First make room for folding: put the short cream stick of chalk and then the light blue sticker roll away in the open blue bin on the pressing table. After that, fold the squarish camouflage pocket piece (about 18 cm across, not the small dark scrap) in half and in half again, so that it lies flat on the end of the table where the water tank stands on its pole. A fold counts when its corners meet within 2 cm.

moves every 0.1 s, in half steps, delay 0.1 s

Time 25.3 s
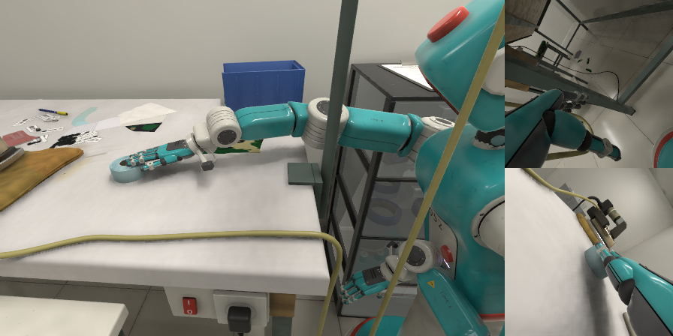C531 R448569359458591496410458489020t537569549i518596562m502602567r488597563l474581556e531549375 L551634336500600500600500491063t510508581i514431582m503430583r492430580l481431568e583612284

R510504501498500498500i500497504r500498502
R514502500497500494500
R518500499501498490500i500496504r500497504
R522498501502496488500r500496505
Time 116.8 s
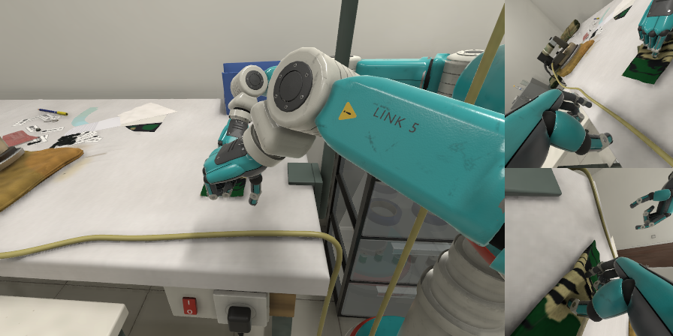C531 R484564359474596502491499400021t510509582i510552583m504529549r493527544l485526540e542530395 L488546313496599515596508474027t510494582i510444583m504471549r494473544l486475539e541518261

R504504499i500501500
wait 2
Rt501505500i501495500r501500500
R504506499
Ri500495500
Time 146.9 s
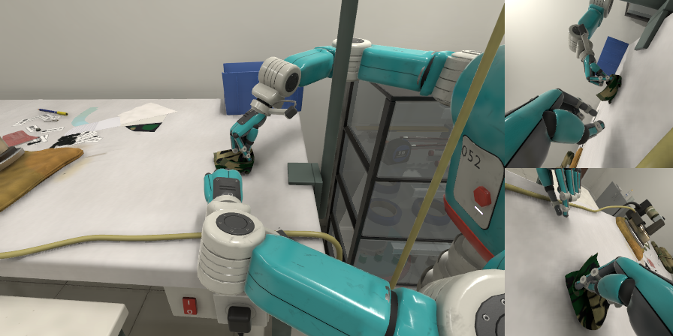C531 R492560361504599487406500466000t507536580i515528581m504532545r493528538l486527534e550523405 L484559331475570566494567426003t510478582i510460583m504471549r494473544l486474539e537548273

Rt503492501i497505501l501499502
R504498499t503485502i496514502m500498502r500500503l500499503
Rt505482502i497518502m500499502r500499502
Rt506477502i496522502
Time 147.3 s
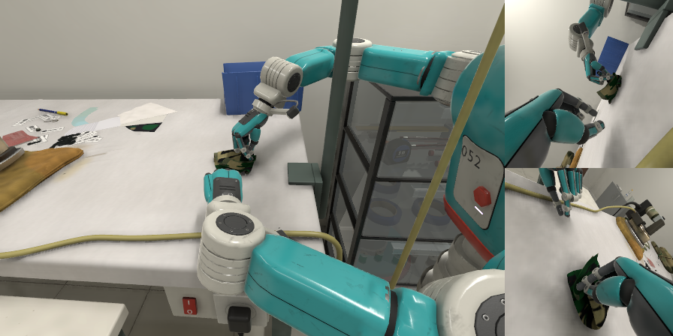C531 R492560361504599487406500467000t506525581i512538582m504530547r493527540l486526537e550523406 L484559331475570566494567426003t510478582i510460583m504471549r494473544l486474539e537548273

Rt509477502i496522502m500499502r500500501l500500501
Rt502492500i498506500r500500501
Rt499500500i500499500l500500501
Rt499504500i501496500r500500501
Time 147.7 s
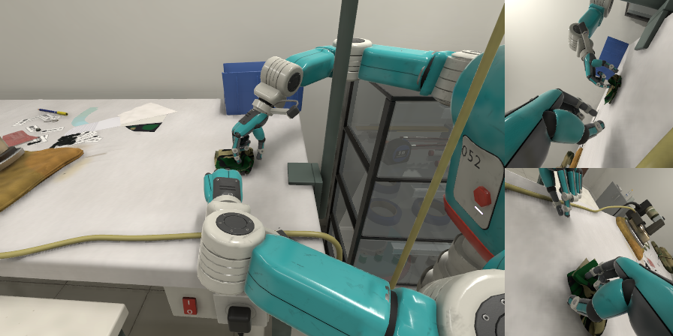C531 R492560361504599487406500467017t511512582i509550583m504529548r493527541l485526538e550523406 L484559331475570566494567426003t510478582i510460583m504471549r494473544l486474539e537548273

Ri501497500r500500501
Rt500502500r500500501l501500501
Rr500500501
Ri500499500r500500501
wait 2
R502490500
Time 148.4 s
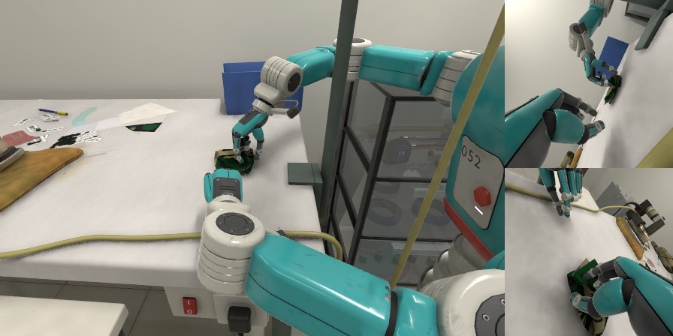C531 R492560361504599487406500467012t510516582i510546583m504529548r493527543l486526539e550523406 L484559331475570566494567426003t510478582i510460583m504471549r494473544l486474539e537548273

R502478502
R503474510503498504500
R505478520507494509500
R509486531510488515500
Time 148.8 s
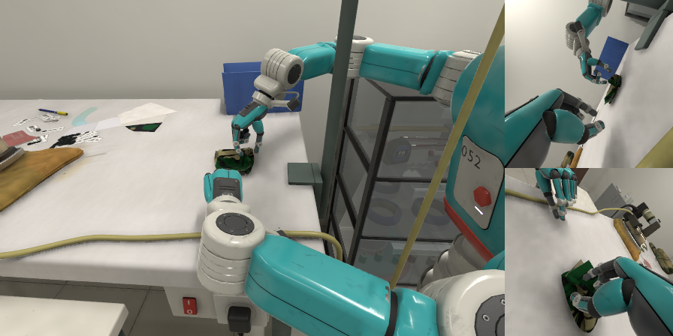C531 R492556364502599489406498465012t510516582i510546583m504529548r493527543l486526539e551522407 L484559331475570566494567426003t510478582i510460583m504471549r494473544l486474539e537548273

R510492543515484520500e526500525
R509500545516482524500e528500524
R508504541515484522500
R508510529510488515500
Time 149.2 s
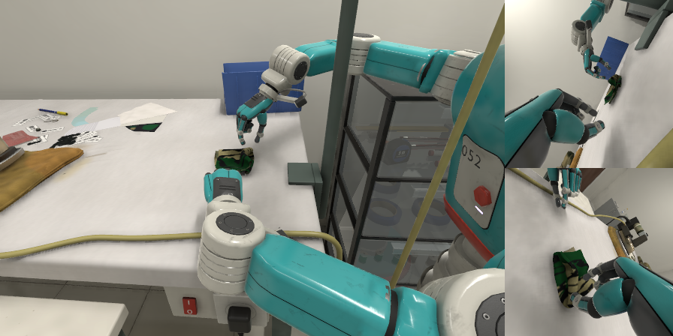C531 R493555373486599499413488453012t510516582i510546583m504529548r493527543l486526539e558522412 L484559331475570566494567426003t510478582i510460583m504471549r494473544l486474539e537548273

R506518515
R503522506
R502522502
R504522499
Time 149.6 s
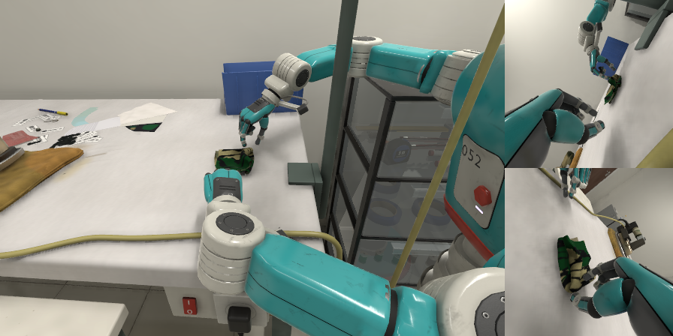C531 R493560376484599500414486450012t510516582i510546583m504529548r493527543l486526539e559524414 L484559331475570566494567426003t510478582i510460583m504471549r494473544l486474539e537548273

R504522497
R504516497
R502506500
hold
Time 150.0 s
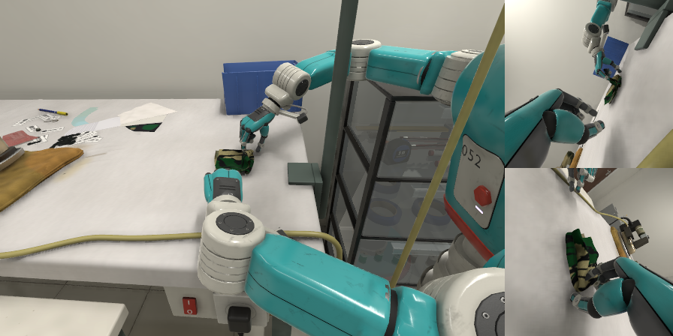C531 R493563376484599500414486450012t510516582i510546583m504529548r493527543l486526539e559526414 L484559331475570566494567426003t510478582i510460583m504471549r494473544l486474539e537548273

hold
R502500498t500501500i500499500
R501500496t500503500i500496500
R499500496
Rt500503500i500496500
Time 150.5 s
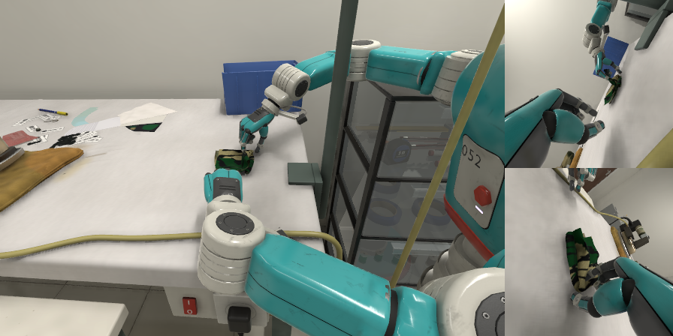C531 R493564375484599500414486451009t510518582i510544583m504529548r493527543l486526539e559526413 L484559331475570566494567426003t510478582i510460583m504471549r494473544l486474539e537548273

Rt500503500i500496500
R502498498t499503500i500496500
Rt499503500i500496500
Rt500503500i501495500
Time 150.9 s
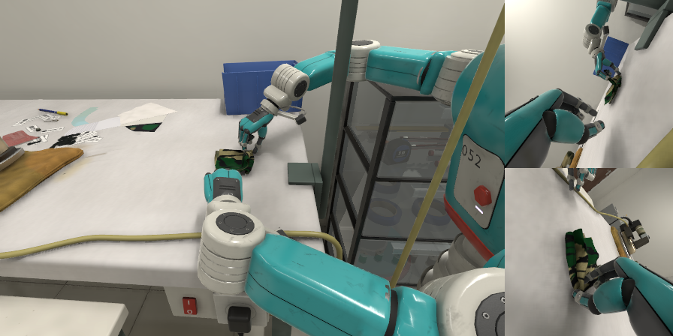C531 R493563375484599500414486451003t510521582i510540583m504529549r493527543l486526539e559526413 L484559331475570566494567426003t510478582i510460583m504471549r494473544l486474539e537548273

Rt500504500i500495500
Ri500495500
Rt500498500i501494499
Rt500498500i501494498
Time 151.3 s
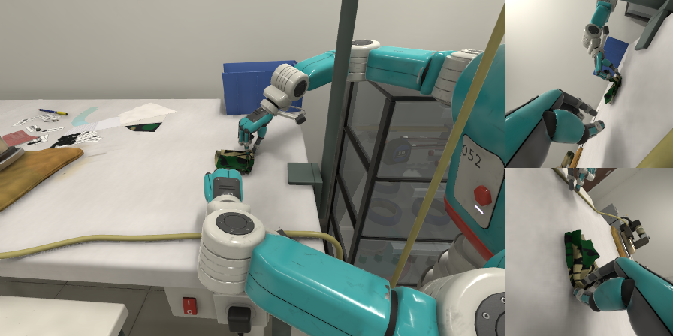C531 R493563375484599500414486451000t510522582i511536583m504529549r493527543l486526539e559526413 L484559331475570566494567426003t510478582i510460583m504471549r494473544l486474539e537548273

Ri501494498
Rt501505499
Rt501508498i501495498m500500499r500500499l500500499
Rm500500498r500500498l500500498
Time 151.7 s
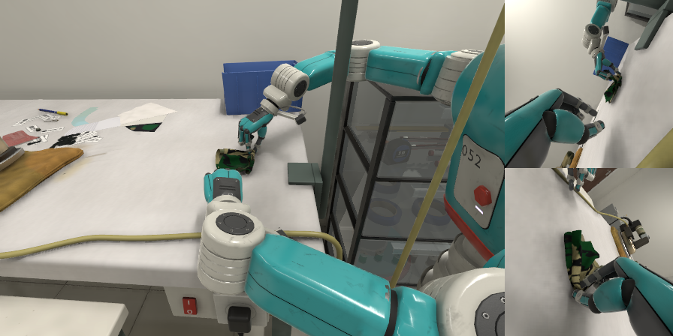C531 R493563375484599500414486451000t510521582i511532582m504529548r493527543l486526539e559526413 L484559331475570566494567426003t510478582i510460583m504471549r494473544l486474539e537548273

hold
Rm500500498r500500498
Rl500500499
hold
Rm500500499
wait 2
R506496501
R510494503
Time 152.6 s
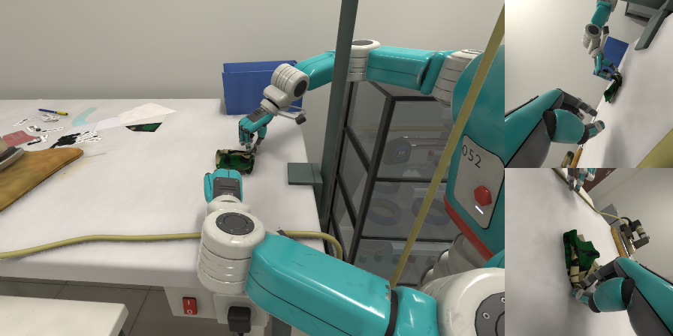C531 R493563375484599500414486451000t510522582i511532582m504529545r493527540l486526537e559526413 L484559331475570566494567426003t510478582i510460583m504471549r494473544l486474539e537548273

R515492504
R515492506
R515494508
R517496508
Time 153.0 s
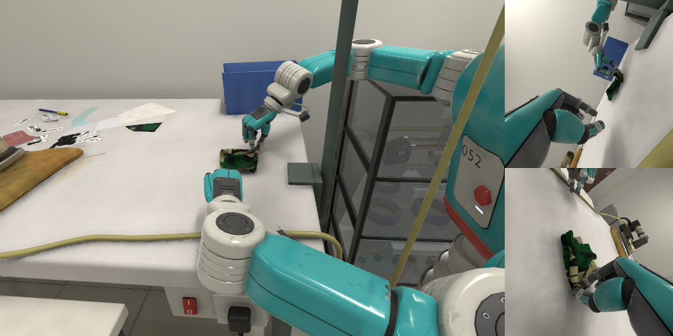C531 R495562377484599500414486451000t510522582i512532582m504529545r493527540l486526537e561525415 L484559331475570566494567426003t510478582i510460583m504471549r494473544l486474539e537548273

R519498507
R520500509
R520500509
R520500509
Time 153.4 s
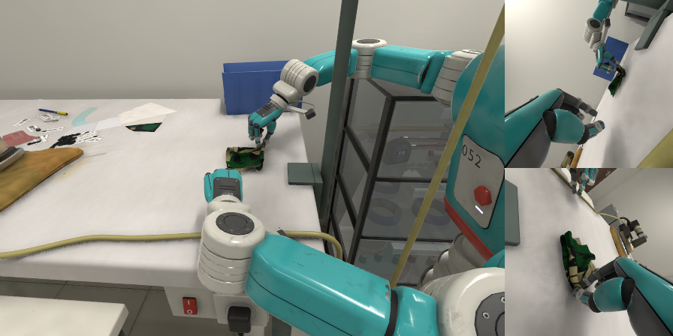C531 R499562379484599500414486451000t510522582i512532582m504529545r493527540l486526537e565526417 L484559331475570566494567426003t510478582i510460583m504471549r494473544l486474539e537548273

hold
hold
hold
hold
hold
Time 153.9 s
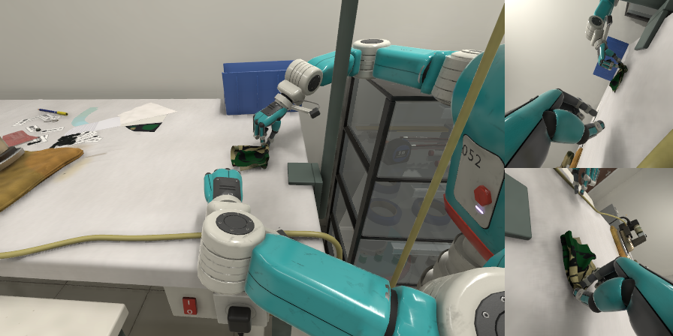C531 R500562380484599500414486451000t510522582i512532582m504529545r493527540l486526537e566526418 L484559331475570566494567426003t510478582i510460583m504471549r494473544l486474539e537548273

R504504499
R506506501
R504504499t500503499i500500499m500500501
Rt500498500i499508501m500500503r500500501l500500501
Rt500494500i499513501m500500504r500499502l500500503
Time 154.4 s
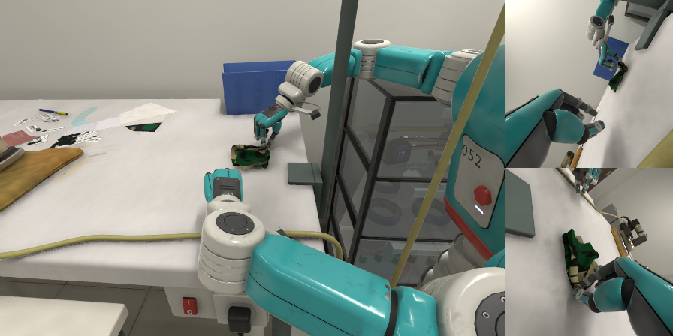C531 R501563380484599500414486451000t510522582i511533582m504529546r493527540l486526537e566526418 L484559331475570566494567426003t510478582i510460583m504471549r494473544l486474539e537548273

R504500499t500493500i499513500
Ri499508500r500499502
Rt500498500r500500501
R502498498
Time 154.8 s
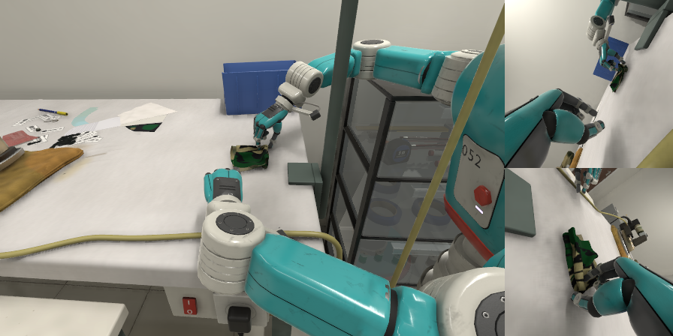C531 R501563380484599500414486451012t510516582i510546583m504529549r493526543l485526539e567526418 L484559331475570566494567426003t510478582i510460583m504471549r494473544l486474539e537548273

Rr500501501
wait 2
R502490498
R502482498
R502476498
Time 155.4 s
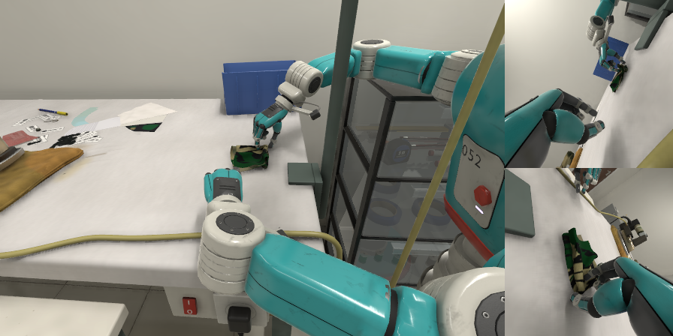C531 R501562380484599500414486451012t510516582i510546583m504529549r493527544l486526539e567526418 L484559331475570566494567426003t510478582i510460583m504471549r494473544l486474539e537548273

R501474496
R501468494
R499464494
R501476494
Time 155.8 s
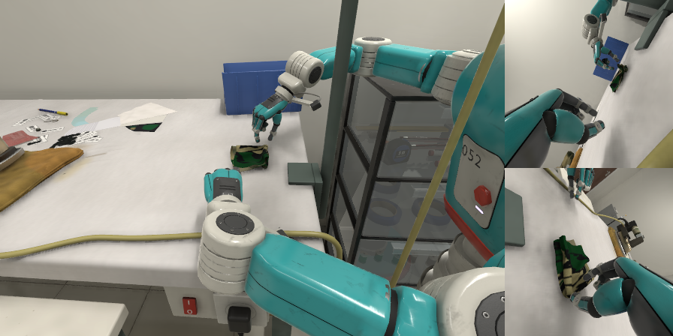C531 R500555379484599500414486451012t510516582i510546583m504529549r493527544l486526539e566524418 L484559331475570566494567426003t510478582i510460583m504471549r494473544l486474539e537548273

hold
hold
R502498500
hold
R502498498502498502500t500494500i500506500
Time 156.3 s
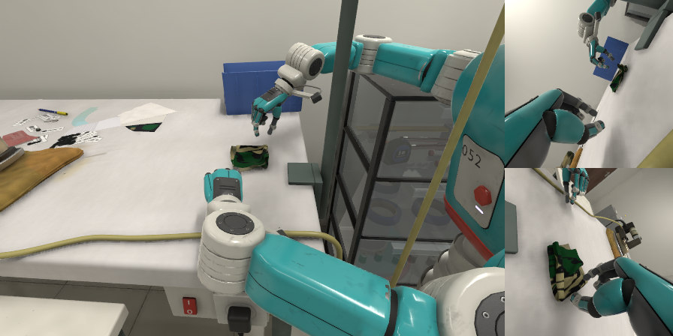C531 R500554379484599500414486451012t510516582i510546583m504529549r493527544l486526539e566523418 L484559331475570566494567426003t510478582i510460583m504471549r494473544l486474539e537548273

R497496492508486499500t500482500i500518500
R492494487513474494500t500481500i500519500
R488494486515468494500
R490494485515466494500
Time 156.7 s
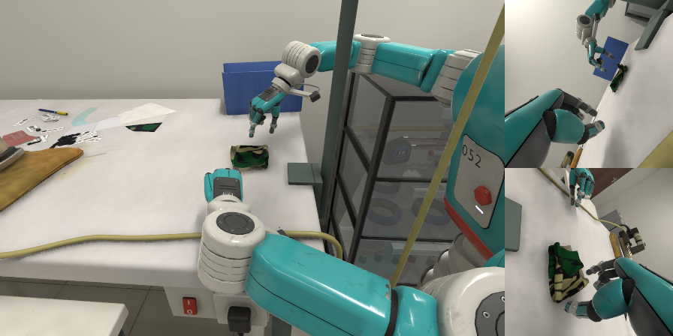C531 R499553378486599505421492439037t510499582i510564583m504529549r493527544l486526539e562522415 L484559331475570566494567426003t510478582i510460583m504471549r494473544l486474539e537548273

R490494487515466492500
R490492487517468493500t500499500
R490492485517468493500e465486471 Le495500507
R490494485515466494500
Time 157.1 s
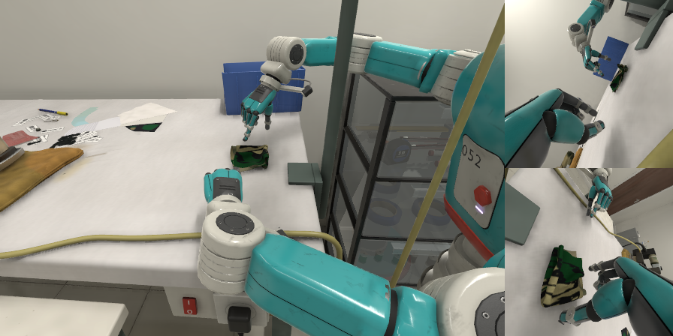C531 R496552375489598514438504421042t510495582i510567583m504529549r493527544l486526539e555520410 L484559331475570566494567426003t510478582i510460583m504471549r494473544l486474539e537548273

R490492485515466494500
R490494485517466493500
R492494487517468493500
R492494487515468494500
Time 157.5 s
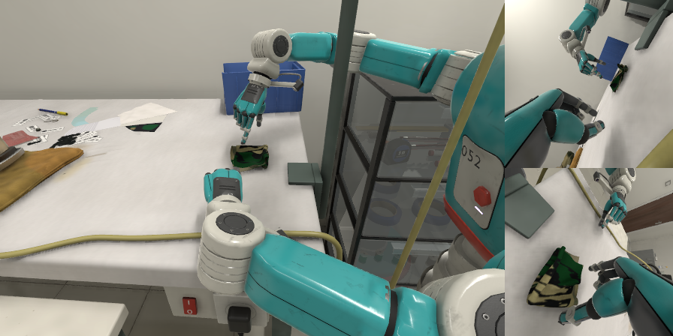C531 R493551373489597523461517410043t510495582i510567583m504529549r493527544l486526539e549519403 L484559331475570566494567426003t510478582i510460583m504471549r494473544l486474539e537548273

R492498487513470494500
R494504487513474494500
R496512488511480494500
R499520490508488497500
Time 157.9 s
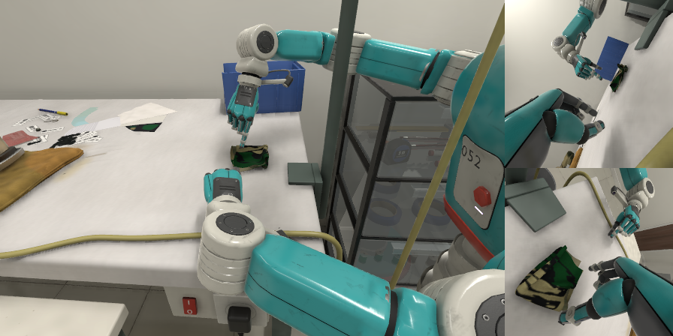C531 R491551370488595530481528406043t510495582i510567583m504529549r493527544l486526539e544519396 L484559331475570566494567426003t510478582i510460583m504471549r494473544l486474539e537548273

R499526490506492497500
R501526492506492497500
R501526492506492497500
R501524492506494497500
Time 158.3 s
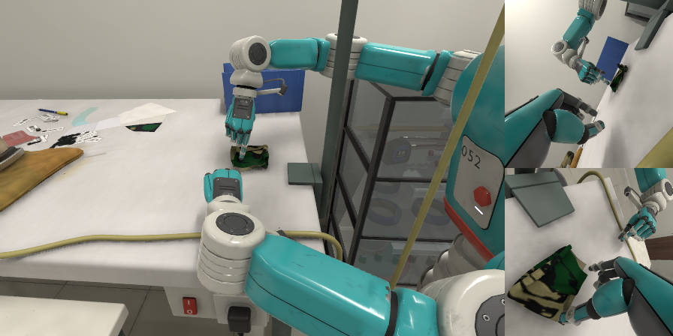C531 R490557368489593534489533406043t510495582i510567583m504529549r493527544l486526539e542521393 L484559331475570566494567426003t510478582i510460583m504471549r494473544l486474539e537548273

R501516494504496499500
hold
hold
hold
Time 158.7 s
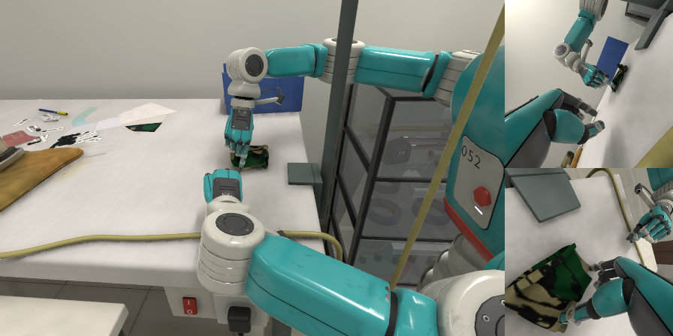C531 R489560367488593536491535407043t510495582i510567583m504529549r493527544l486526539e541522392 L484559331475570566494567426003t510478582i510460583m504471549r494473544l486474539e537548273

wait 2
R508504499
R508508501
R508506501
R506504499
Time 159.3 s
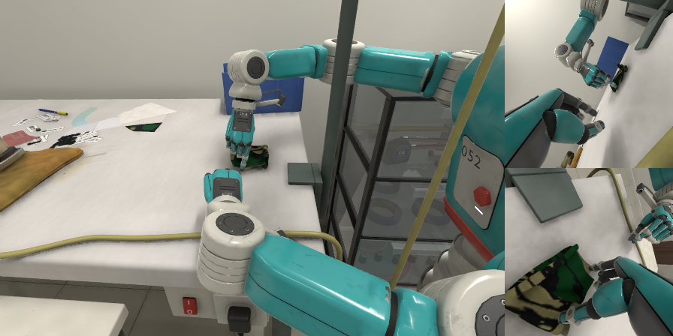C531 R490561367488593536491535407043t510495582i510567583m504529549r493527544l486526539e542522393 L484559331475570566494567426003t510478582i510460583m504471549r494473544l486474539e537548273

R504504499
hold
R500502502
R495502505
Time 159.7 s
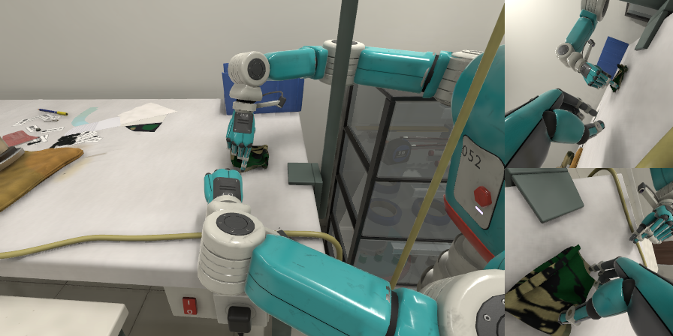C531 R490561367488593535491535407043t510495582i510567583m504529549r493527544l486526539e541523392 L484559331475570566494567426003t510478582i510460583m504471549r494473544l486474539e537548273

R493502507
R491502509
R494502511
R495502511i499498500
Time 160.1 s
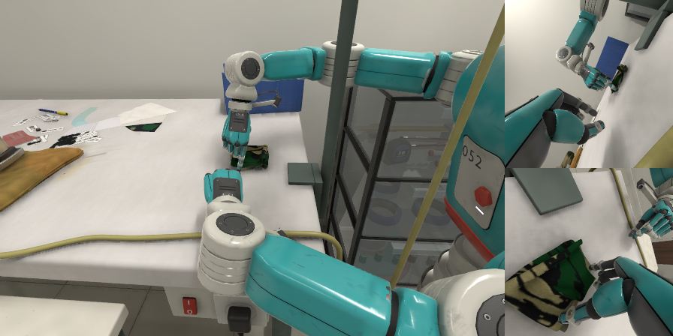C531 R487562369488593535492534406044t510495582i511568582m504529549r493527544l486526539e540523390 L484559331475570566494567426003t510478582i510460583m504471549r494473544l486474539e537548273

R495502511i499497500
R497502510
Ri499496501
Ri500495501
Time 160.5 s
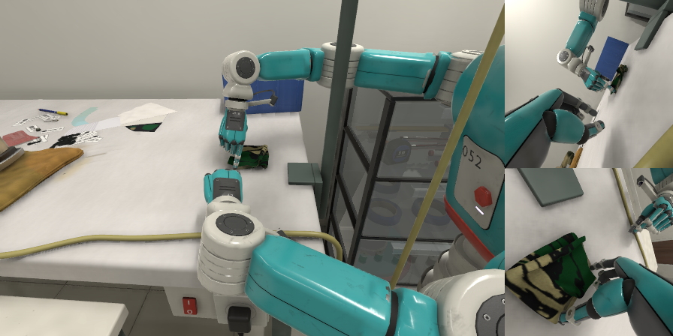C531 R486562370488593535492534406044t510495582i509568582m504529549r493527544l486526539e540523389 L484559331475570566494567426003t510478582i510460583m504471549r494473544l486474539e537548273

R505502503
Ri500495501
Ri500496502
Ri501496502
hold
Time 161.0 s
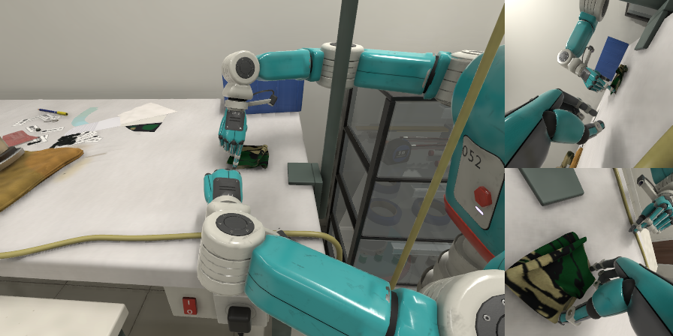C531 R486562371488593535491534406043t510495582i509566582m504529549r493527544l486526539e540523389 L484559331475570566494567426003t510478582i510460583m504471549r494473544l486474539e537548273

hold
R505502503
R505502505
R507502507
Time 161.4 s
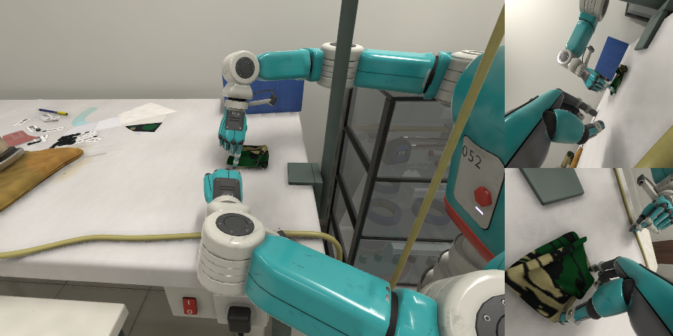C531 R486562371488593535491534406042t510495582i509566583m504529549r493527544l486526539e540523389 L484559331475570566494567426003t510478582i510460583m504471549r494473544l486474539e537548273

R507502507
R505498505i502497501
R505494503
R506484501i501498500
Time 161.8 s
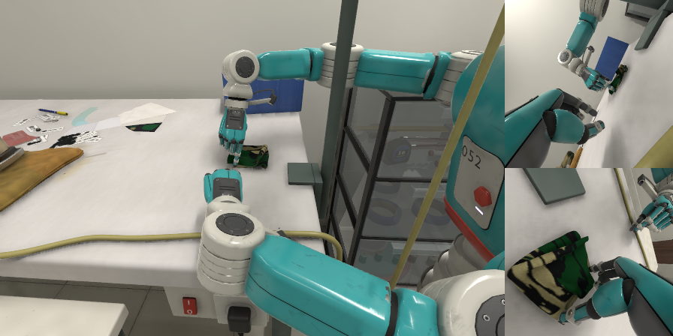C531 R486561372488593535491535407041t510495582i511563584m504529549r493527544l486526539e540523390 L483559331475570566494567426003t510478582i510460583m504471549r494473544l486474539e537548273

R506474497500500500500t500506500i500498499
R505472495500504500500t500512500i499493499
R507478495500508498500t500512500
R507486495498518498500t500510500
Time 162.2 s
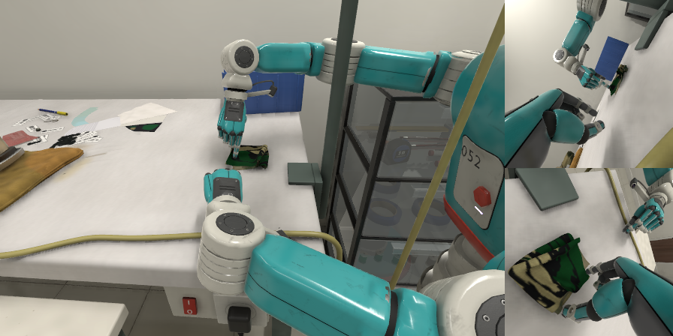C531 R486556371490593536489535407027t510505582i510556584m504529549r493527544l486526539e540521389 L484559331475570566494567426003t510478582i510460583m504471549r494473544l486474539e537548273

R507494493498530498500t500503500i500495499
R507498493498536498500t500502500i500496500
R507500493498536498500t500500499i500499500
R507500493497536496500t500506499i500495499m500500499r500500499l501500499
